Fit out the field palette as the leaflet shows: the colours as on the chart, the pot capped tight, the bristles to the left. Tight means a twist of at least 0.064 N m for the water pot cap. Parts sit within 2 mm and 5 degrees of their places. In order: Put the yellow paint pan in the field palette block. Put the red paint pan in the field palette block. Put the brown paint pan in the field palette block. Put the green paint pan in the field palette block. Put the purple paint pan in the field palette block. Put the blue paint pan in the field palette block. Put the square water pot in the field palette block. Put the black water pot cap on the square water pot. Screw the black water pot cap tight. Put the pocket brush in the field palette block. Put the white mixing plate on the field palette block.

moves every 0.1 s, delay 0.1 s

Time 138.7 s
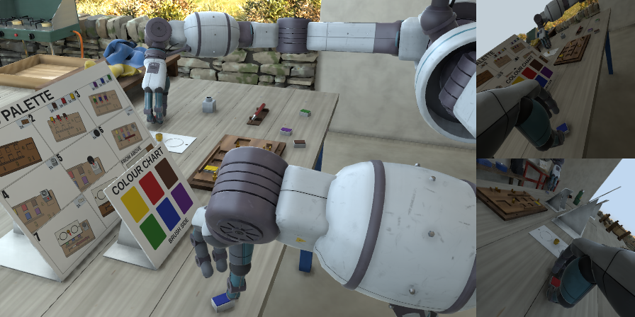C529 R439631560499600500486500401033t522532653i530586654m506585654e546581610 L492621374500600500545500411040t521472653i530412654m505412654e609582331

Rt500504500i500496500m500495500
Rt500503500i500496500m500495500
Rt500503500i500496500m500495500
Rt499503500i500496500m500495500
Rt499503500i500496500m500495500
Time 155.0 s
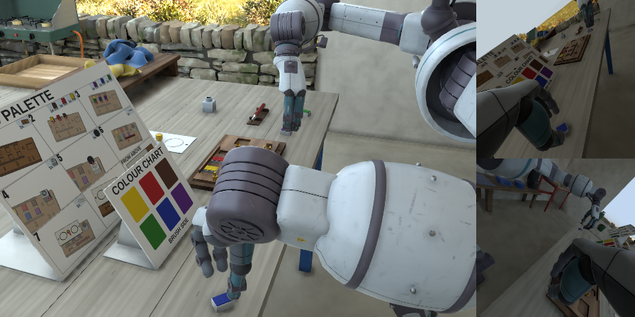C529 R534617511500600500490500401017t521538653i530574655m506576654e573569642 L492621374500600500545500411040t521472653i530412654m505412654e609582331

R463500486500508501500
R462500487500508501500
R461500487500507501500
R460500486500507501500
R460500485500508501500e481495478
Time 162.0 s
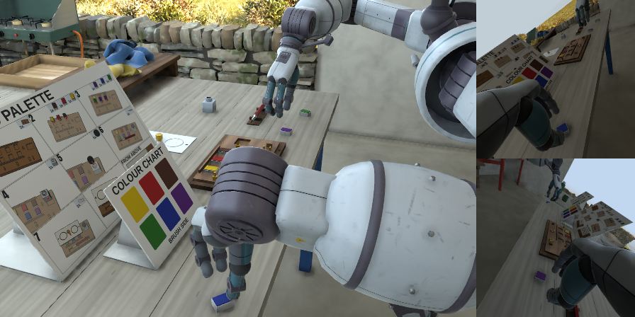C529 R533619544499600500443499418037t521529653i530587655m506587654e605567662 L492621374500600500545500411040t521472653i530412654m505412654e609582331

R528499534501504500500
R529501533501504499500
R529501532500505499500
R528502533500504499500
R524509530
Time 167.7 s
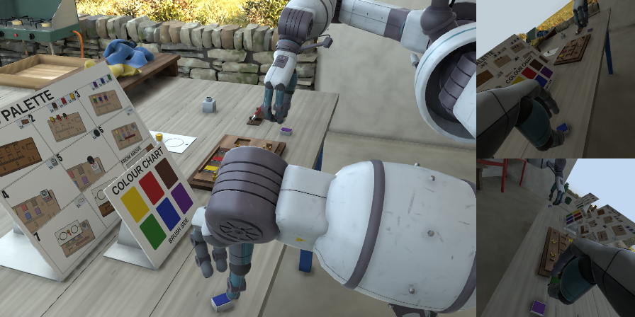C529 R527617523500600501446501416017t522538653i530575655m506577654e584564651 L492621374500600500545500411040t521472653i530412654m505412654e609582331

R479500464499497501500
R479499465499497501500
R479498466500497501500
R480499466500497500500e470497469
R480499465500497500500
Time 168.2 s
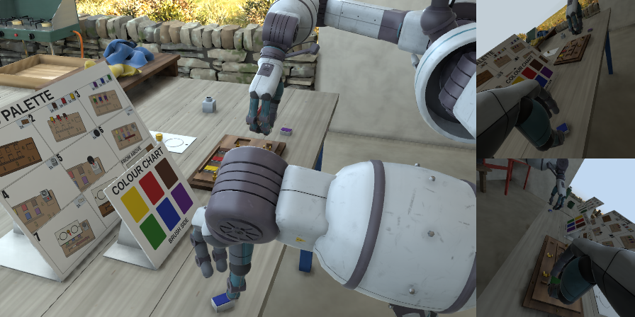C529 R517617505500600500451500413017t522538653i530575655m506577654e566564636 L492621374500600500545500411040t521472653i530412654m505412654e609582331

R479501464500497501500
R479502464499496501500
R480501464499496501500e476500467
R479500464499497501500
R478499464500498501500
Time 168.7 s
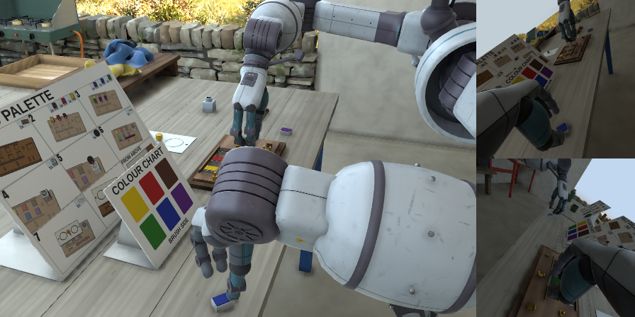C529 R506617487500600500456500410017t522538653i530575655m506577654e552564620 L492621374500600500545500411040t521472653i530412654m505412654e609582331

R479501466
R481504469500499501500e483502469
R486511476e488504477
R491517483e492509485
R495518492e496511493
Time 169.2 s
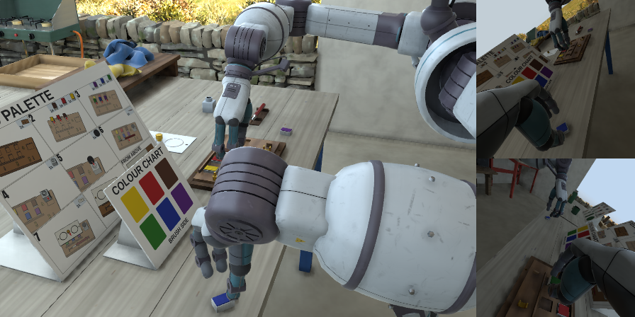C529 R496619471500600501459501409017t522538653i530575655m506577654e542565603 L492621374500600500545500411040t521472653i530412654m505412654e609582331

R498516498e499509499
R499510500
R500507500
R500503500
hold
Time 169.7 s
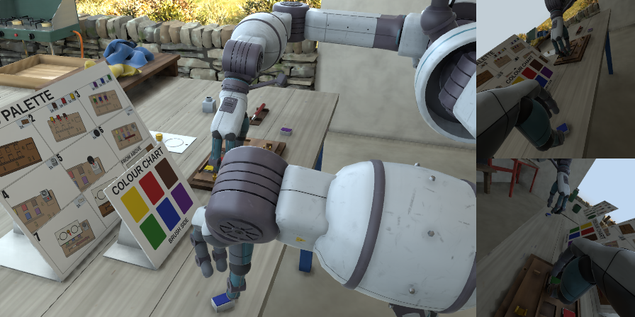C529 R495626469499600500459500409017t522538653i530575655m506577654e541569601 L492621374500600500545500411040t521472653i530412654m505412654e609582331

hold
R500500501500499500500
R499500502
R499501502500499500500
R499501502500499500500
hold
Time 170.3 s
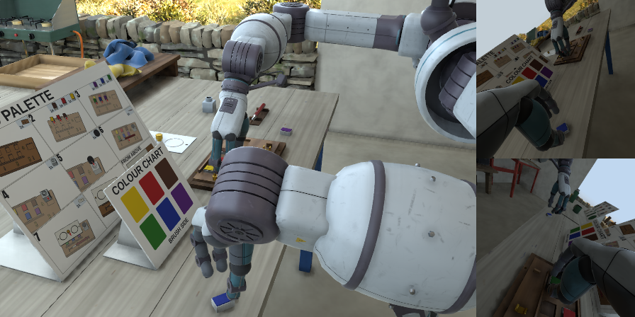C529 R495626469499600500460500408017t522538653i530575655m506577654e541569602 L492621374500600500545500411040t521472653i530412654m505412654e609582331

hold
R500501501500500499500
hold
hold
R499501500500499500500
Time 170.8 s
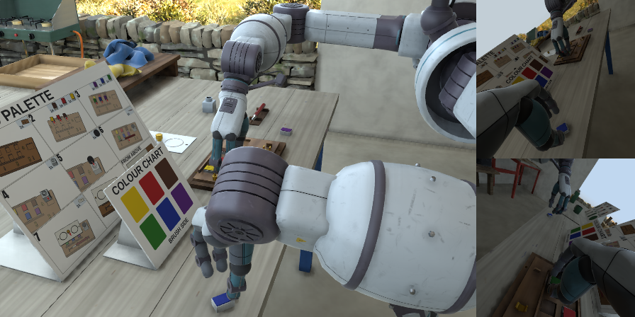C529 R495626470499600500461500408017t522538653i530575655m506577654e542570602 L492621374500600500545500411040t521472653i530412654m505412654e609582331

R499501499500498500500
hold
R499502500
hold
R499502500
R499503501
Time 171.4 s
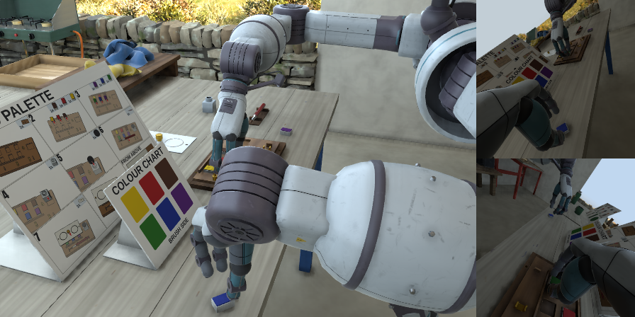C529 R495626469499600500462500407017t522538653i530575655m506576654e542571602 L492621374500600500545500411040t521472653i530412654m505412654e609582331

Rm500499500
R498503501
hold
hold
R498504500
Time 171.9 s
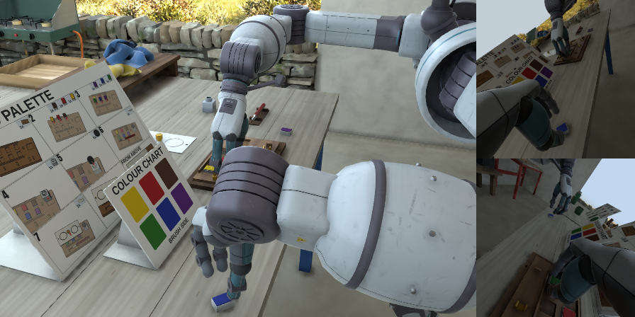C529 R495627470499600500463499407017t522538653i530575655m506576654e542571602 L492621374500600500545500411040t521472653i530412654m505412654e609582331

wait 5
R499503500
R499502500501499499500t500507498i500496498
R499501500t500502500i500498500m500500499
Rt500499500i500501500m500501500
R500498501
R501495501t500499500i500501500
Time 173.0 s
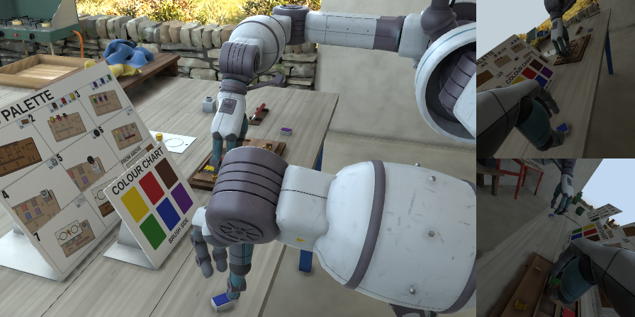C529 R495627470499600500464500407018t522537654i530576655m506576654e541571602 L492621374500600500545500411040t521472653i530412654m505412654e609582331

R501491501i500501500m500502500
R501488500t500499500i500501500
R500485500t500496500i500505500m500505500e500488499
R499485500t500495500i500507500m500506501
R499490500
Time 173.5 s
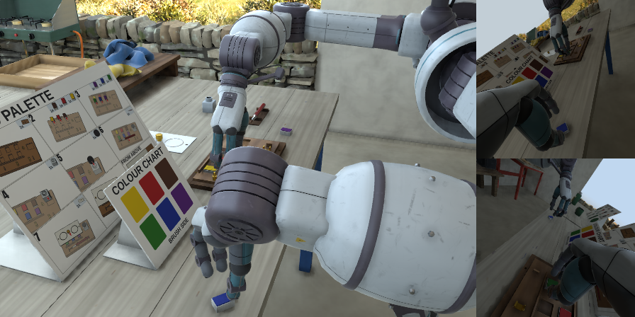C529 R495622470500600500463500407023t522535654i530578655m506579654e542568602 L492621374500600500545500411040t521472653i530412654m505412654e609582331

Rm500502500
R500500500
Rt499500500
hold
Rt499499500i499503500
Rt500490502i498514503m500490493
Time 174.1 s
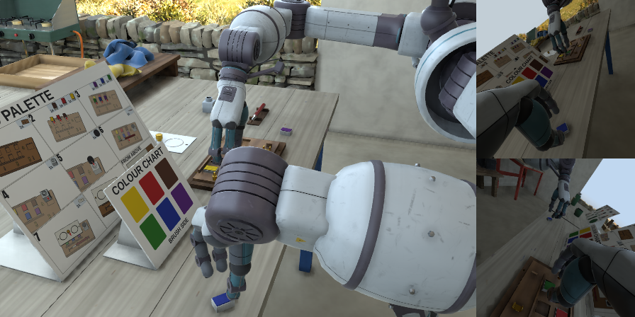C529 R495620470500600500463500407032t521531654i530584655m506584654e542566602 L492621374500600500545500411040t521472653i530412654m505412654e609582331

Rt500474502i496526502m501477473
Rt500462499i493536498m502475455
Rt501469497i494531495m502486454
Rt501479496i496518496m501494469
Rt500491498m501498487
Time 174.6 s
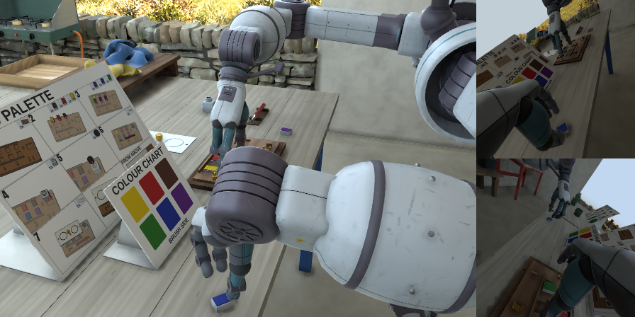C529 R495620470500600500463500407079t521493653i523626654m508557603e542566602 L492621374500600500545500411040t521472653i530412654m505412654e609582331

Rm500498494
hold
Rt500502501i500498501
hold
Rt500503501i500497501
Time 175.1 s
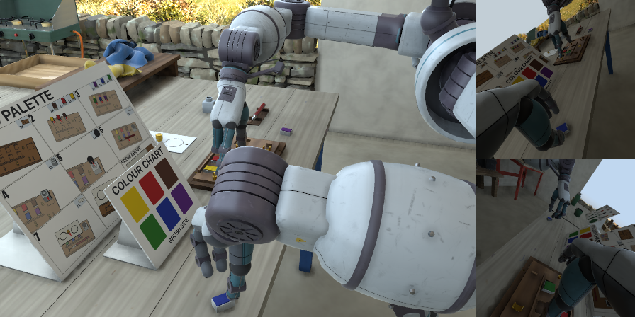C529 R495620470500600500463500407084t521487652i522628653m508554593e542566602 L492621374500600500545500411040t521472653i530412654m505412654e609582331

Rt500504501i499497501
R500500500500499500500t500505501i500492502m500500499
Rt500501500i500499500
R500501500500498500500t500503500i500499500
Rt500504500i500497500
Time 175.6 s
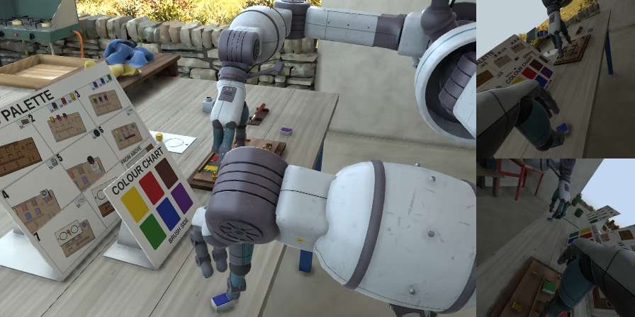C529 R495620470500600500464500407076t522492653i522623655m508554592e542567602 L492621374500600500545500411040t521472653i530412654m505412654e609582331

R500501501500498500500t500505500i500494500m500500501
R500500501500498500500t500504500
R500500501500498500500t500504500i500497500
R500500500500498500500t500504500i500496500
R500500500500498500500t500504500i500495500
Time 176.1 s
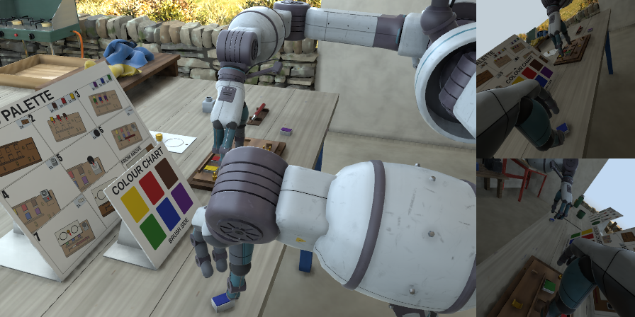C529 R495620470500600500468500405065t522500654i522616655m508554593e542568602 L492621374500600500545500411040t521472653i530412654m505412654e609582331

R500501500500498500500t500504500
R500501501500498500500t500504500i500496500
R500501501500498500500i500495500
R499501501500498500500t500503500
R499501500500498500500t500503500i500495500
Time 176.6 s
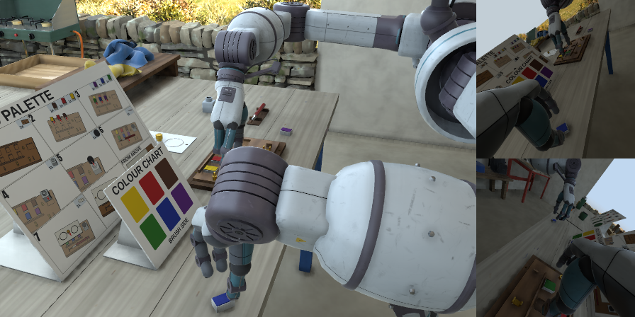C529 R495620471499600500471500404056t522505654i522608655m508554593e542569602 L492621374500600500545500411040t521472653i530412654m505412654e609582331

R500500499500498500500t500506500i500495500
R500500499500498500500t500504500i500495500
R500500500500498500500t500505500i500495500
R500501501500498500500i500495500
R500501501500498500500t500506500i500495500
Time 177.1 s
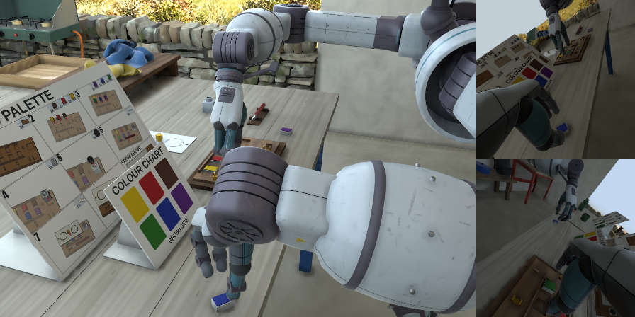C529 R495620470499600500475500403046t522511654i522601655m508554593e541570601 L492621374500600500545500411040t521472653i530412654m505412654e609582331

R500500500500498500500t500504500i500496500
R500500500500498500500t500506500i500495500
R500500500500498500500i500496500
Rt500506500i500495500
R499500501500498500500i500495500
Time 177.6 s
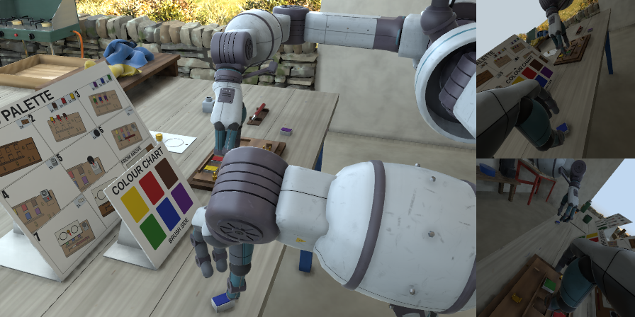C529 R495621471499600500478500402035t522519654i522594655m508554593e541571601 L492621374500600500545500411040t521472653i530412654m505412654e609582331

R500501501t499506500i500495500
Ri500495500
R500501500500499500500t500505500i501495500
R500500500t500505500i500495500
Rt500505500i500497500
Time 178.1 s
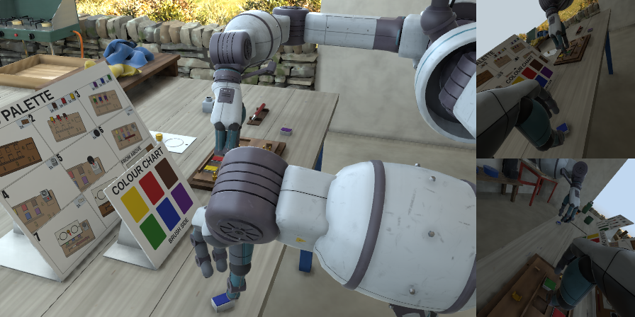C529 R495621471499600500480500402024t521526654i523586655m508554593e541572601 L492621374500600500545500411040t521472653i530412654m505412654e609582331

Rt500501500
Rt500504499i500495499m500500498
Rt500503500i500499500m500500499
Rt500502500i500501500
Rm500500501
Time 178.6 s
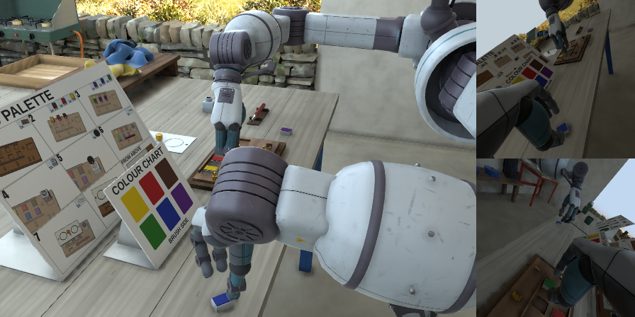C529 R495621471499600500480500402017t521531653i523583655m508554592e541572601 L492621374500600500545500411040t521472653i530412654m505412654e609582331

R500502500i500501500
R500505500
R500507500
R500508500
R500508500
R501509500e500501500
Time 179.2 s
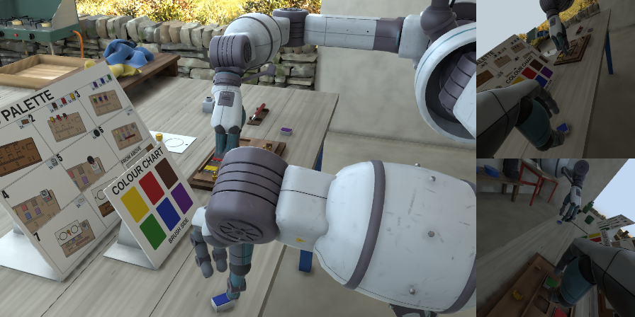C529 R495623471499600500480500402017t521532653i523584655m508554593e541573601 L492621374500600500545500411040t521472653i530412654m505412654e609582331

R501508500
R500506499
hold
R500501500
hold
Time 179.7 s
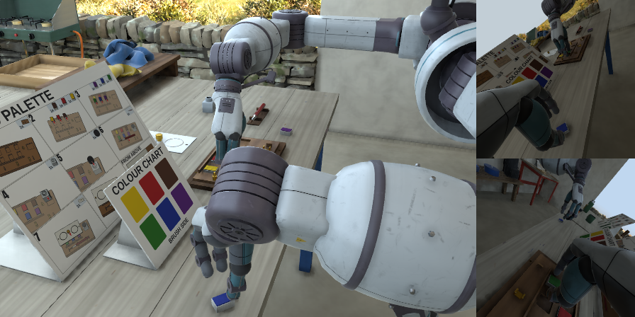C529 R495627471499600500480500402017t521532653i523584655m508554593e541574601 L492621374500600500545500411040t521472653i530412654m505412654e609582331

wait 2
Rt500504500i500497500
Rt500506500i500495500
hold
Rt500505500i501495500
Rt500505500i501495500
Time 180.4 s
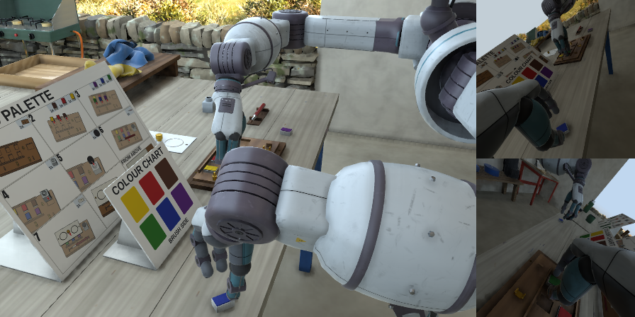C529 R495627471499600500480500402010t522537653i523580655m508554593e541574601 L492621374500600500545500411040t521472653i530412654m505412654e609582331

Rt500505500i501495500
Rt500501499i500498499
Rt500505498i500495498m500500498
Rt501508497i501492497m500499496
Rt501510498i501492498
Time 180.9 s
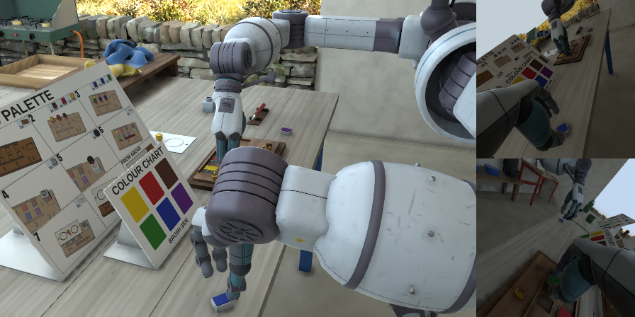C529 R495627471499600500480500402006t522539653i524577655m508554592e541574601 L492621374500600500545500411040t521472653i530412654m505412654e609582331

Rt501509498m500500496
Rm500500496
Rm500500496
Rm500500496
hold
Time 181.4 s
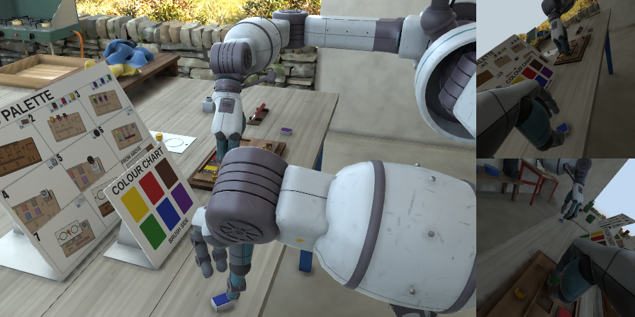C529 R495627471499600500480500402005t522540653i524577655m509554586e541574601 L492621374500600500545500411040t521472653i530412654m505412654e609582331

Rm500500496
hold
Rm500501497
R500499500
R500498500500501500500
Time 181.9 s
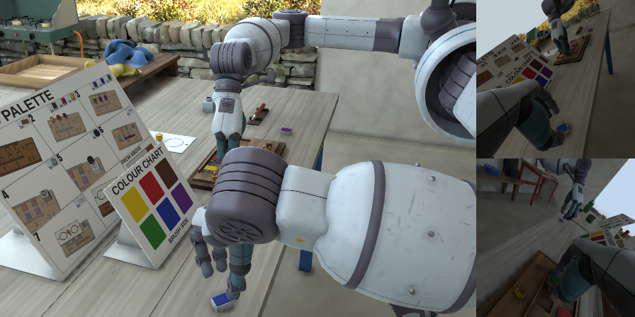C529 R495627471499600500480500402005t522540653i524577655m509554581e541574601 L492621374500600500545500411040t521472653i530412654m505412654e609582331

R498498499500504500500m500501499
R497499498500507500500
R497500498500508500500
R498501498500508500500
R498501499
